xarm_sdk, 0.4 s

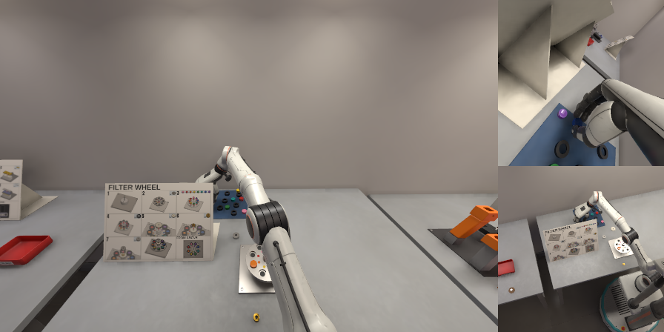R 723 353 46, 0 0 -100, -9 100 0, 17, tips 22 47 176, 33 84 178, 9 86 178, -14 58 83, -30 58 75. Base. Camera 34 155 629, 88 -2 -47, -3 -100 0
arm.set_servo_cartesian([722.9, 353.4, 45.5, -179.9, 0.0, -174.7])
arm.set_gripper_position(105)
arm.move_thumb(21.5, 46.9, 176.1)
arm.move_index(33.5, 84.2, 178.2)
arm.move_middle(9.3, 85.7, 178.0)
arm.move_ring(-14.1, 57.7, 83.1)
arm.move_little(-30.4, 58.1, 75.3)
base.move(0.0, 0.0, 0.0)

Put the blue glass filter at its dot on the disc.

arm.set_servo_cartesian([721.0, 346.7, 46.5, -179.8, -0.1, -175.2])
arm.set_gripper_position(13)
arm.move_thumb(21.6, 54.7, 174.2)
arm.move_index(32.7, 80.3, 177.1)
arm.move_middle(9.2, 81.7, 176.6)
arm.move_ring(-14.0, 60.3, 79.9)
arm.move_little(-30.7, 59.7, 72.6)
base.move(0.1, -0.2, 0.0)
